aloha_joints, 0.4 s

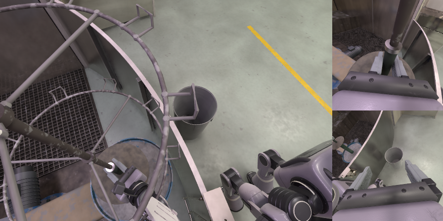R joints 135 54 -67 101 -61 90 31, 348 -188 1265, 54 53 -65, 62 -78 -13, 94. L joints 109 110 -84 94 -109 45 14, 389 727 1065, 83 44 -34, 47 -88 0, 28. Torso joints 267. Camera 232 584 1680, 40 -16 -90, -41 -91 -2
[1.899, 1.924, -1.474, 1.644, -1.909, 0.777, 0.240, 0.30, 2.360, 0.945, -1.178, 1.761, -1.057, 1.576, 0.543, 1.00, 0.267]

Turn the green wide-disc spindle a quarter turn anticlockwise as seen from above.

[1.862, 1.868, -1.485, 1.760, -2.379, 0.970, 0.778, 0.00, 2.360, 0.946, -1.177, 1.762, -1.057, 1.575, 0.543, 1.00, 0.267]
